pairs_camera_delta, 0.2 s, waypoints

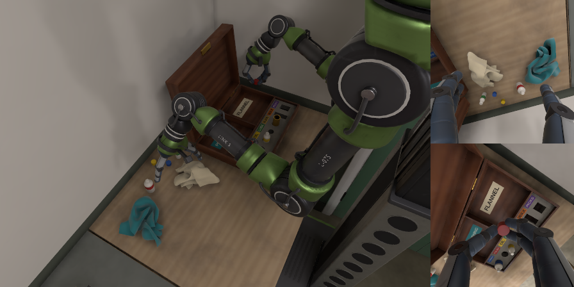R 162 -252 1190, 3 61 79, 100 -9 3, 10, tips 0 -15 145, 12 13 146, -12 12 146. L -117 71 942, 4 61 79, -81 48 -33, 126, tips 0 75 145, 12 -74 147, -12 -74 147. Base. Camera 983, -3 -61 -79

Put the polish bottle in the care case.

R: position x=+1 y=+14 z=+19 rotation rx=-0.1 ry=-0.2 rz=-0.4 grip=-10 thumb thumb_x=+0 thumb_y=+14 thumb_z=-5 index index_x=+0 index_y=-13 index_z=-5 middle middle_x=+0 middle_y=-10 middle_z=-4 | L: position x=+1 y=+14 z=+19 | base forward=+0 left=+0 turn_left=+0.0
